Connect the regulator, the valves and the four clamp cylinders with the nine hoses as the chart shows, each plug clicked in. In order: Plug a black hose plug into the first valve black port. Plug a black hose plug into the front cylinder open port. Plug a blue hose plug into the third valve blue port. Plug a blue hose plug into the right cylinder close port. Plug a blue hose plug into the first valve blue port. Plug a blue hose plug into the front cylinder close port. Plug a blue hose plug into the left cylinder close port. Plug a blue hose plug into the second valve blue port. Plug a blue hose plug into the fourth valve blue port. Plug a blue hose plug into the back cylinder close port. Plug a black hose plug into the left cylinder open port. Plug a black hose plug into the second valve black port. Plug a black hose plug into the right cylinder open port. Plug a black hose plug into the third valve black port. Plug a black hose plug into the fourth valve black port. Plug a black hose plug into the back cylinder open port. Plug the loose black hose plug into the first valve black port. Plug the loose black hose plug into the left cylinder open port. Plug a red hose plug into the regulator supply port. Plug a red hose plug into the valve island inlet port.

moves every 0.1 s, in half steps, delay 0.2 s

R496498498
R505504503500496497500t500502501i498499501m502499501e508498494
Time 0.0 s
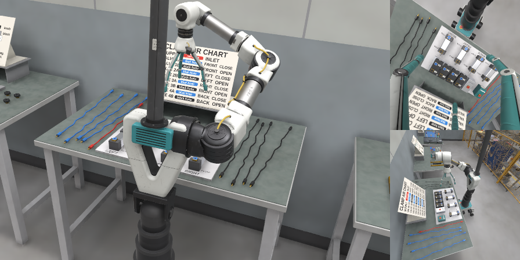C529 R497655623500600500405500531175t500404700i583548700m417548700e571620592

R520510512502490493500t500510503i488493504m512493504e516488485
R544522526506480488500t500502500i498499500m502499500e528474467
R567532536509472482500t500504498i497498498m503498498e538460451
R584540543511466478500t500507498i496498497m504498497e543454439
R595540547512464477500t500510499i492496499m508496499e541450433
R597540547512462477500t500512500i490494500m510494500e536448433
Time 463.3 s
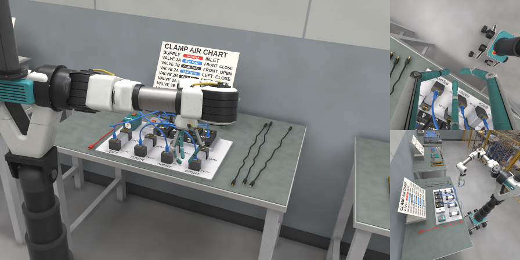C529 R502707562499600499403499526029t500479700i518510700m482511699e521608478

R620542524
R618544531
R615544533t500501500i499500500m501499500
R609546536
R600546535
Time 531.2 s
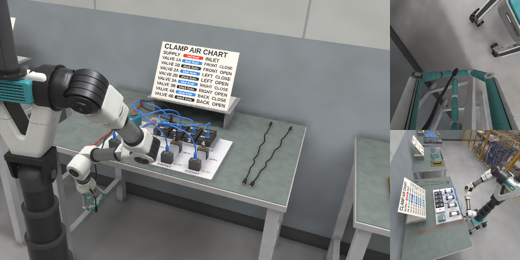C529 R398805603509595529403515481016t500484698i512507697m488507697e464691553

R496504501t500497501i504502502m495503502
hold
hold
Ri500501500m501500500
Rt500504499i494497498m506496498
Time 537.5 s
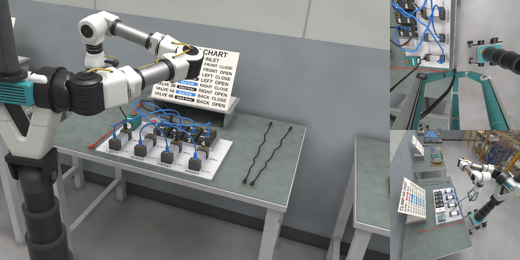C529 R416663596500599512427508432003t500490700i505504698m495505699e500611570

R556444519497462493500e531460452
R543454514498470494500
R522472505
R507486502
hold
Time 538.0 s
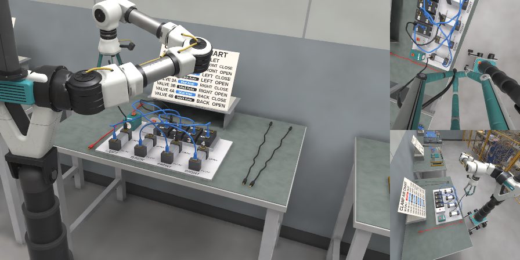C529 R429651600501600509450508414003t500490700i505504698m495505699e506602561

hold
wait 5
R495498497
hold
hold
R496498498500498500500
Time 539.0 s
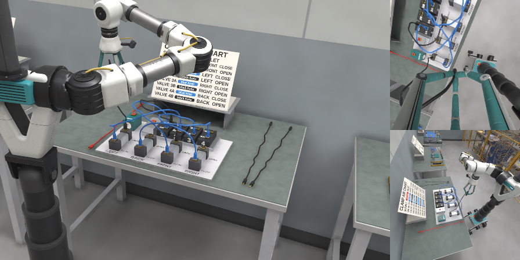C529 R430649601501600509453509412003t500490700i505504698m495505699e507601560

hold
hold
B504499500
B515494500
B530486500
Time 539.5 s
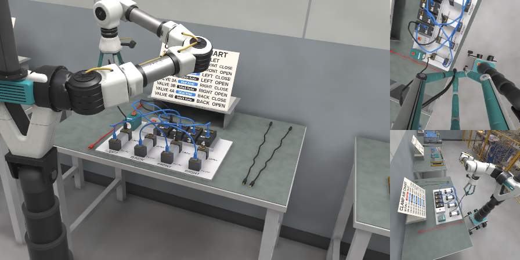C529 R430649601501600509454509412003t500490700i505504698m495505699e507601560

B541480500
B545478500
B541480500
B530486500
B514494500
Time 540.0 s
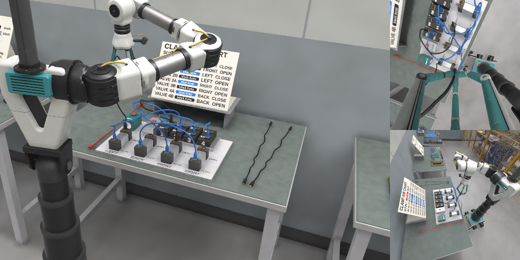C529 R439650615501600509454508412003t500490700i505504698m495505699e517602573

hold
hold
hold
hold
hold
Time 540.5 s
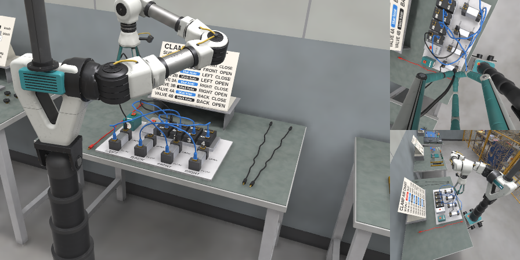C529 R443649621501600509454509412003t500490700i505504698m495505699e520601582

hold
hold
R499498498
hold
hold
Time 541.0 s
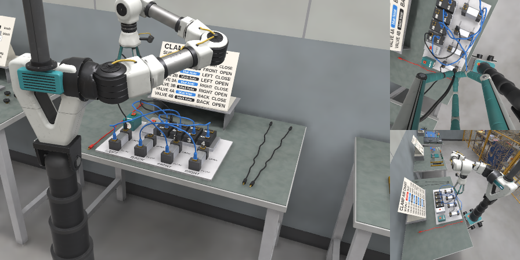C529 R445649621501600509454509412003t500490700i505504698m495505699e521601580

hold
hold
R508498507500492500500
R520498515498484501500
R541500529498472501500
R554502538498462501500
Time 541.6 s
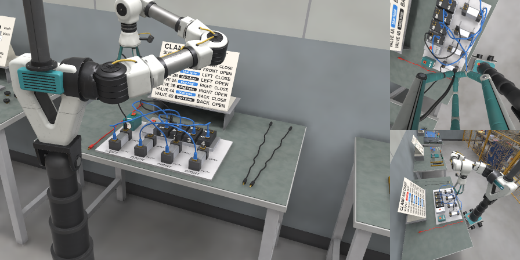C529 R444649621501600509455509411003t500490700i505504698m495505699e521601581

R563502547498456501500
R569502550497452500500
R571502550497452500500
R573502549497452500500
R571502550497452503500
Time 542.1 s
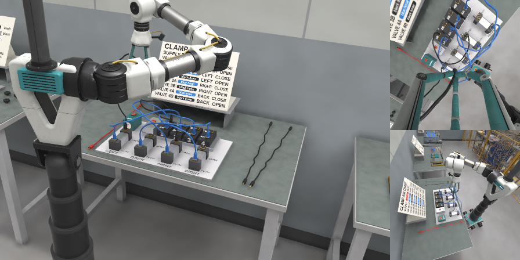C529 R455650629498600507479506403003t500490700i505504698m495505699e525605576

R570500551497452503500
R570498551498452501500
R570498551498452501500t500508497m507494497
R570498549498452501500
R569498547497452500500e497496505
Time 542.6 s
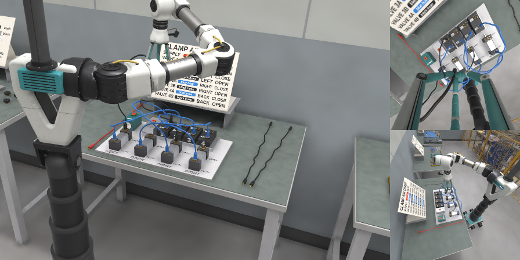C529 R470651640494600503513503401003t500490700i505504698m495505699e527608573

R566500547497454500500e493482508
R566506547497454500500e492480509
R563522547498458501500e493492511
R558540546498462504500
R549564545498470507500
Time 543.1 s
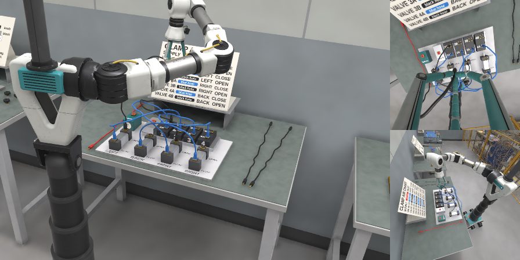C529 R484651649493600498542501409003t500490699i505504698m495505699e526606575

R542586543498476507500
R537600539496482508500
R535604536498486507500
R527600530497490505500
R518592522500492503500
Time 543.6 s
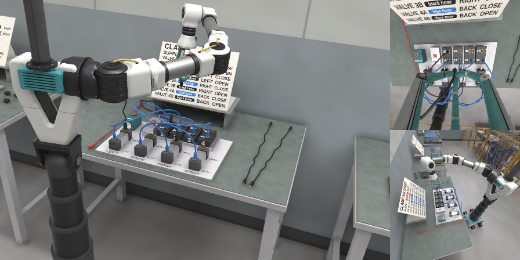C529 R496665659489599493563502422003t500490699i505504698m495505699e523610579

R510584512
R504580505
R500578500
R497580500
R497582497
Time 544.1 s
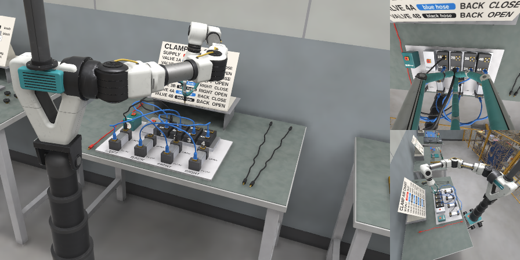C529 R500685664487599491567502426003t500490699i505504698m495505699e522618582

R501582494
R499570496
R499556498
R497532500
R497514500
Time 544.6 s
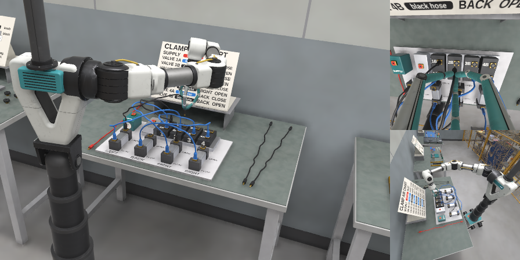C529 R501702664487599491567502426003t500490699i505504698m495505699e521625581

R496502498500500500500
hold
hold
hold
hold
R497496497
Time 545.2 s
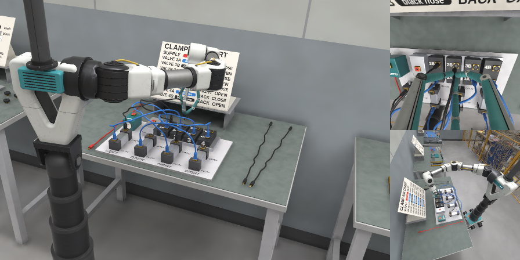C529 R500706664487599491567502426003t500490699i505504698m494505699e521627581

R499496496
R500494497
R500494497
hold
R497496497
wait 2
R497502500493500501500
R496508501487500500500
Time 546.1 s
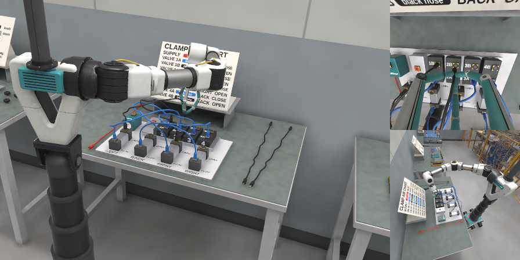C529 R501706664487599491567502426003t500490699i505504698m494505699e521627581

R494514502484500500500
R494514502484500500500
R494514499
R496512498494500499500
R497510497
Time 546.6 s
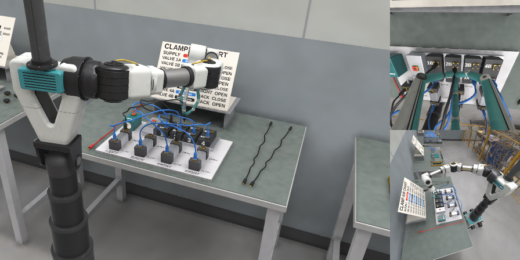C529 R500708664487598483567496426003t500490699i505504698m494505699e517628586

R497508497
hold
hold
hold
hold
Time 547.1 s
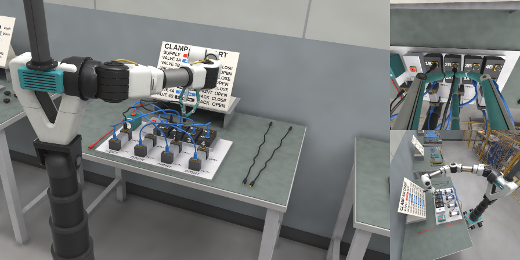C529 R500711663487597481567495426003t500490699i505504698m494505699e516629588

R499502498
R499504498
R499508498
R497506497
R497506497
R499504498
R499504498
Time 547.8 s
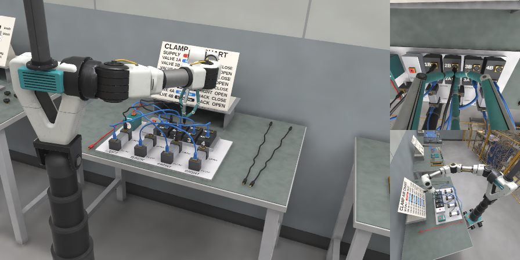C529 R500712663487597481567495426003t500490699i505504698m494505699e515630588

R497506500
R496506498
R497508497
hold
hold
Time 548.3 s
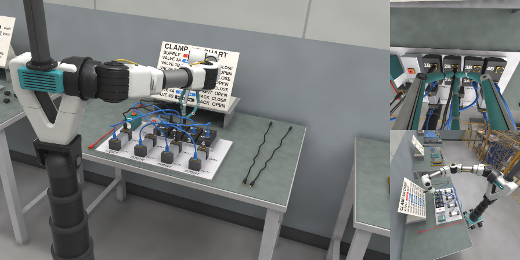C529 R500713664487597482567495426003t500490699i505504698m494505699e515630588

hold
hold
hold
R497500497506500495500
R495500494512500490500
R495500494520500486500
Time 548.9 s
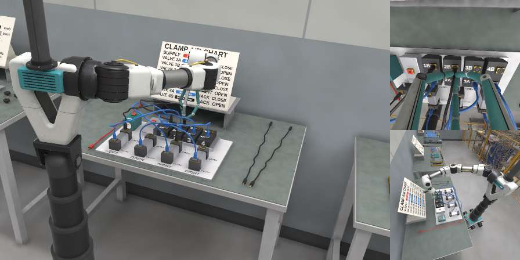C529 R500714663487597482567495426003t500490699i505504698m494505699e515631588

R495500491521500485500
R497500493523500484500
R497502493521500485500
R496502495
R496502498508500494500
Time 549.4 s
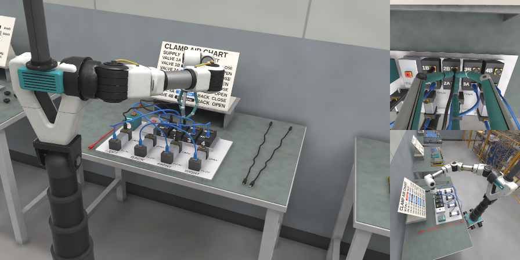C529 R501714663496600495567499426003t500490699i505504698m494505699e521629581

hold
hold
hold
hold
hold
hold
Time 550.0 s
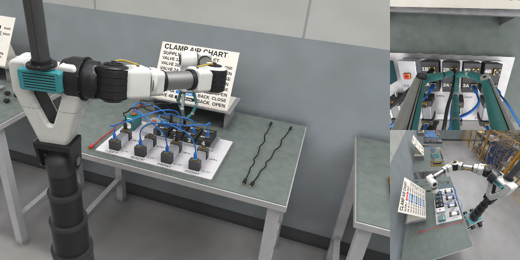C529 R501714663500600500567500426003t500490699i505504698m494505699e523629578

R499504498
R499508498
R499512498
R499514498i493495497m508493496
R499514498t500510497i491494497m510492496
R499514498t500511496i490493496m511491495
Rt500512496i489493496m512490495
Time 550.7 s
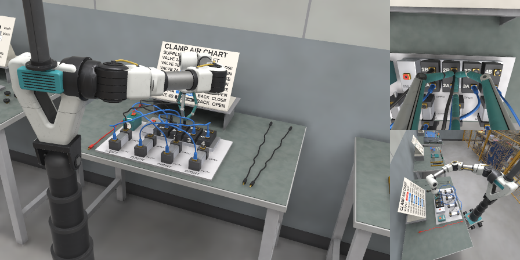C529 R500715664500600500567500426003t500490699i505504698m494506699e523629578

Rt500513496i487492495m514489494
Rt500514495i486491494m515489493
Rt500515494i485490493m516488492
Rt500516494i483489492m518487491
R499508498t500517494i482489492m519486491
R499510498t500518493i481488491m520485490
R499512498t500519492i479487490m522485489
R500512497t500520492i478486489m523484488
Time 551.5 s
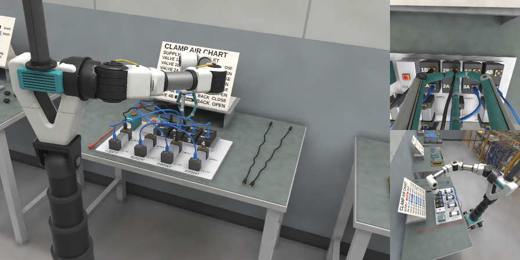C529 R500716664500600500567500426003t500490699i505504698m495506699e523629579

R500512497t500521491i477486488m524483487
Rt500522491i476485488m525482487
Rt500523491i474484487m526482486
Rt500524490i473483486m528481485
Rt500525489i472483485m529480484
Rt500526489i471482484m530480483
R500510500t500527488i470481483m531479482
R502506499t500528487i468481482m532478481
R502502499
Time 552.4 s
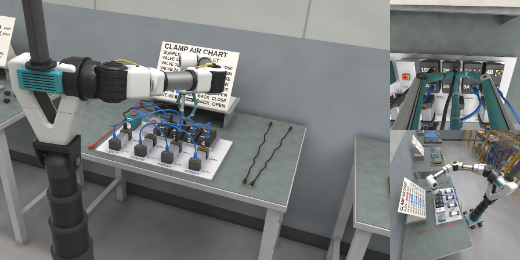C529 R500716664500600500567500426003t500491699i505504697m495506698e522630579

R500498497e505494496
R500494497
R499490498
R499490498
R499490498
Rt500527489i470482484m529479483
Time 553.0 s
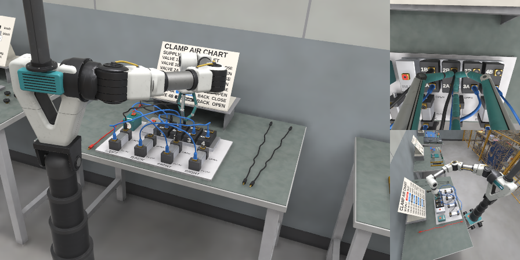C529 R500716663500600499567500426002t500490699i505504697m496506698e523629579

Rt500522491i476486488m521483488
Rt500516494i483489492m514486492
Rt500511496i489493496m508490496
Rt500508498i493495498m504492498
R498494501t500504498i498498499m499495499
R498496501t500502499i501501500m496498500
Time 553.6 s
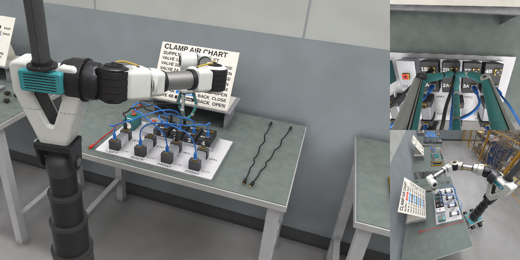C529 R500715663500600499567499426002t500490699i505503698m498506698e523628578

R501496502t500494500i510506501m488503501
R506492501t500486500i516509501m482506501
R513488500t500480500i518510501m479510501
R518484501t500484500i515508500m484508500
R528476503m492505500
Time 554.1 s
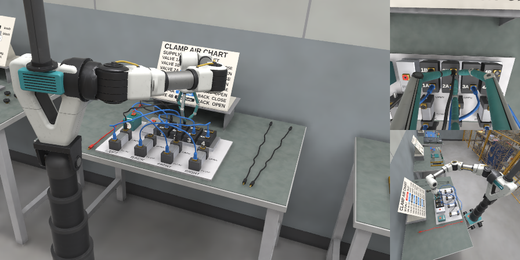C529 R501715664500600500567500426029t500478699i517510699m482510699e523628579

R535468505500502500500
R545460508
R549454507500506500500
R558440499502510499500
R565424491502514499500
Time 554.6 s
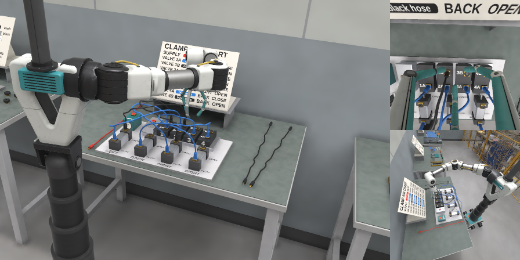C529 R508709665500600500566500425054t500466699i529517699m471517699e524626578

R570410485502520499500
R568410479500522500500
R549432484
hold
hold
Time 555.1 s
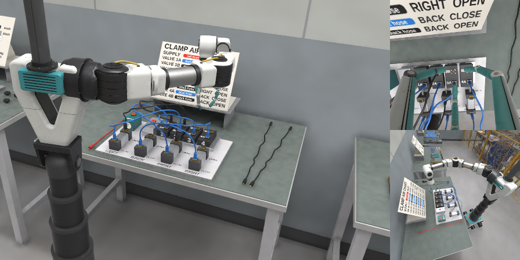C529 R521696664500600500558500419054t500466699i529517699m471517699e526621574

hold
hold
hold
R521480488500512500500t500503499i496498499m504498499
R545466479500524500500t500507499i491495498m509495498
R566460470500536500500t500501500i498499500m502499500
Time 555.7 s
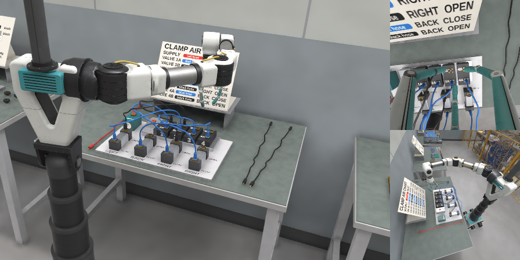C529 R524691663500600500556500417054t500466699i529517699m471517699e527619573

R569466465500542500500t500505499i494496499m506496499
R568478466500546500500t500499501i503502501m497502501
R567484469499548498500t500500501i502501501m498501501
R567486469499548498500i503502501
R569486465499546498500t500502500i499500500m500500501
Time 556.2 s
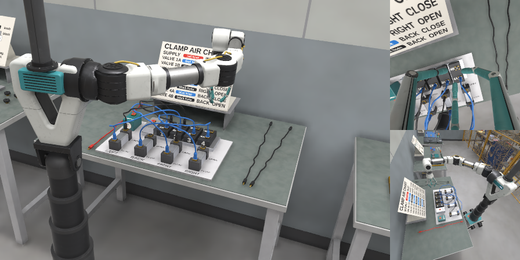C529 R536686658500600500535500406039t500472698i522513698m478513698e530617568

R569486462502546499500t500504499i495497499m505497499
R568488460502546499500t500502500i499499500m502499500
R567488462502548499500t500503500i496498500m505497499
R562490462500548500500t500508499i492495498m509495498
R556494455500548500500t500500501i500500501m499500500
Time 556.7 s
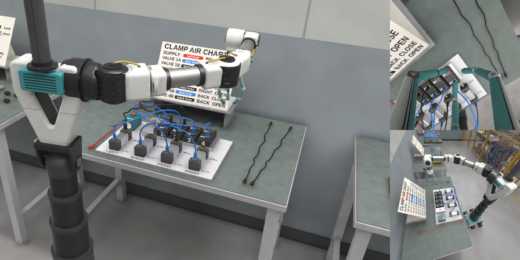C529 R551684651500600500502500400038t500474699i522513699m478513699e532616563

R548500445500546500500t500498500i503502501m496502501
R538508436499546498500t500496501
R531514431499546498500i501501500m499501501
R527518429499548498500e517502442
R526520427500548500500t500502500i499499500m501500500
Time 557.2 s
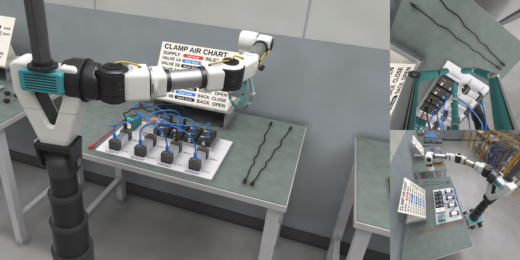C529 R562683643500600500472500404036t500475699i521512699m479512699e535616556

R523520427500548500500t500501500
R522520428500546500500t500501500m501499500
R521520431500546500500
R521518431500546500500t500501500
R526520430500548500500
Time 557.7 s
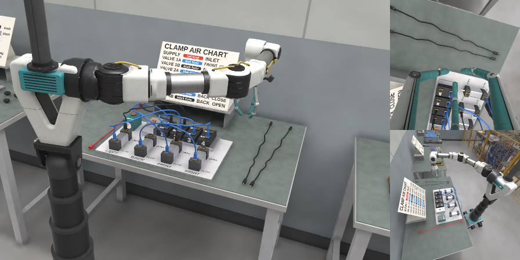C529 R568688629500600500441500419036t500476700i521512699m479513700e538617542

R527520429500548500500t500502500i499500500m502499500
R527522429500548500500t500501500m501500500
R526524427500546500500m501500500
R522528428500546500500
R515534426500546500500i499499500
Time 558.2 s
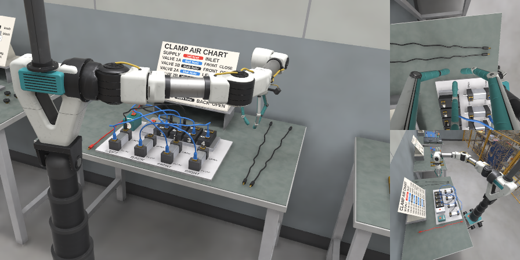C529 R575693613500600500416500446033t500478700i520512699m480511700e540618530

R503540421500548500500
R489548416500548500500t500501500m501499500
R481556413500546500500
R474562413501546502500
R471566413501546502500i499500500
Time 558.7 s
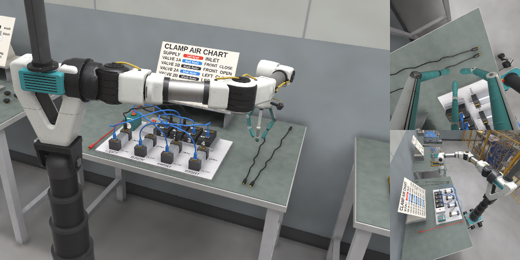C529 R578701598501600500403501477031t500478700i519511699m481511700e540617517

R471568413501546502500
R472566417500542500500
R476564426500536500500
R482562445500526500500
R488562463501516502500
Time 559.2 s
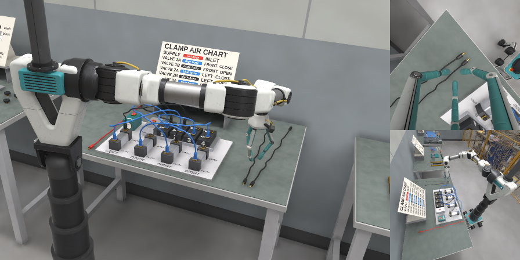C529 R573715581500600500400500509030t500479700i518511699m482511700e537615502

R493554475
R496544485500504500500
R497526493
hold
R497500497
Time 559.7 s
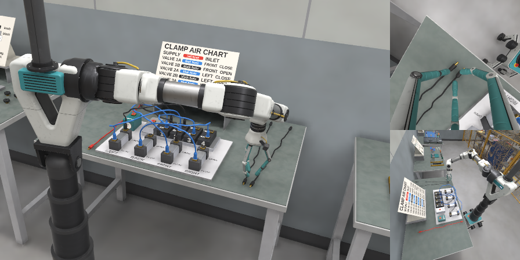C529 R571727573500600500402500521030t500479700i518511699m482511700e536614500

hold
hold
R499504498500502500500
R500512497500506500500
R502524496500512500500
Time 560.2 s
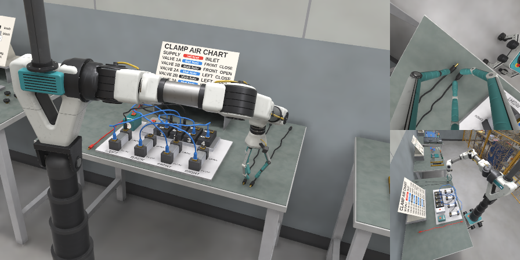C529 R571729572500600500402500522030t500479700i518511699m482511700e537614500

R503530497500516500500
R503534497500520500500
R503536497500520500500
R503530497500518500500
R502524499500514500500
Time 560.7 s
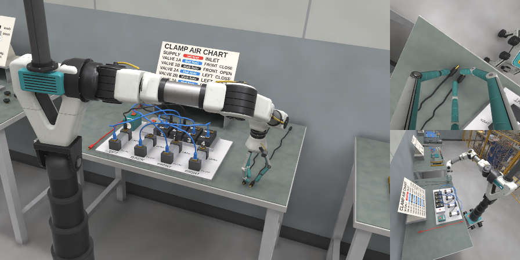C529 R572734572500600500404500530030t500479700i518511699m482511700e537615503

hold
hold
Rt500503500i498499500m502498500
Rt500506498i494496498m506496498
Rt500517495i481488493m520488493
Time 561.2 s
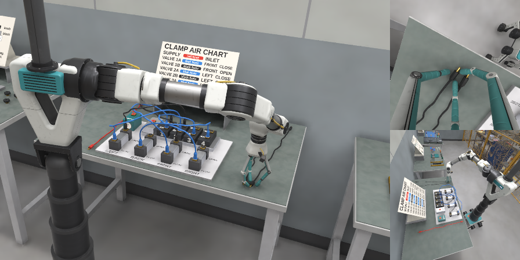C529 R573739572500600500408500538029t500479700i518511699m482511699e538617505

Rt500525490i470482486m531482486
Rt500520493i477485490m520487491
R496498498t500522491i481486490m518486490
Rt500523491i479485489m521485488
Rt500525490i476483487m524483487
